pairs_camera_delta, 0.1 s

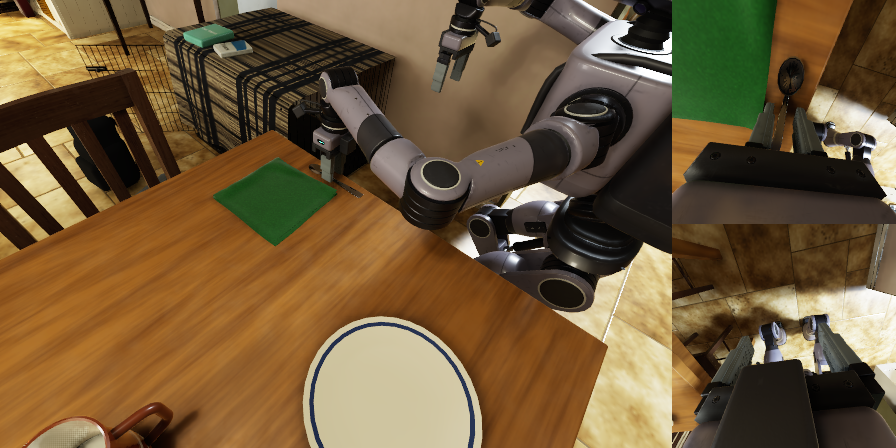R 305 -394 891, -6 66 75, 68 -52 51, 94. L -8 -123 766, -6 65 75, 62 -57 54, 28. Camera 1278, 6 -66 -75

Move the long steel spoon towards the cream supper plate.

R: position x=+0 y=+0 z=+0 | L: position x=+0 y=+3 z=+3
